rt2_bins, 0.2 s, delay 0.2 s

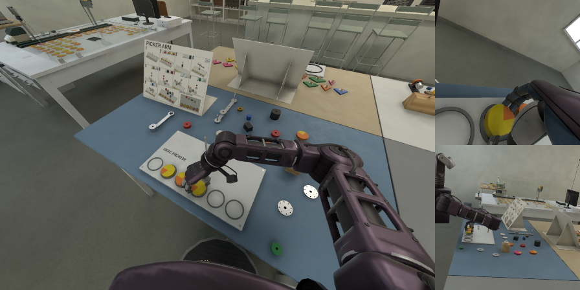R 314 118 33, 0 0 -100, -47 88 0, 44, tips 13 10 104, 20 67 105, 5 67 105, -9 35 47, -18 35 43. Base. Camera 126 13 512, 62 12 -78, 19 -98 0

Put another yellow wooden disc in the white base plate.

0 127 128 127 128 128 128 161 128 128 128 128 128 128 128 128 128 128 128 128 128 128 128 128 128 128
